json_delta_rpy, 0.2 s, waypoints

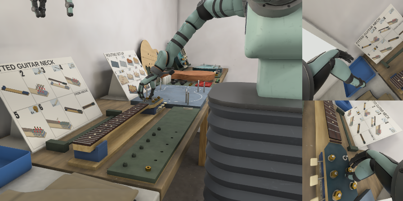R 486 -324 58, 0 0 -100, 77 64 0, 21, tips 13 23 104, 20 56 105, 5 57 106. L 501 254 390, 0 0 -100, -100 0 0, 70, tips 12 2 105, 18 -80 105, 3 -81 105. Base. Camera 77 774 329, 32 -92 -24, -94 -33 0

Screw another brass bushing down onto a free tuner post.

{"right": {"position": {"x": -0.3, "y": -0.9, "z": -0.4}, "rotation": {"roll": 0.0, "pitch": 0.1, "yaw": 25.3}, "thumb": {"thumb_x": -0.4, "thumb_y": 0.6, "thumb_z": 0.0}, "index": {"index_x": 0.0, "index_y": 0.1, "index_z": 0.0}, "middle": {"middle_x": 0.1, "middle_y": 0.8, "middle_z": -0.7}}, "left": {"position": {"x": 0.1, "y": 0.1, "z": -0.2}, "thumb": {"thumb_x": 0.1, "thumb_y": 0.0, "thumb_z": 0.0}, "index": {"index_x": 0.0, "index_y": -0.1, "index_z": 0.0}, "middle": {"middle_x": 0.0, "middle_y": -0.2, "middle_z": 0.0}}, "base": {"forward": 0.1, "left": 0.0, "turn_left": 0.0}}
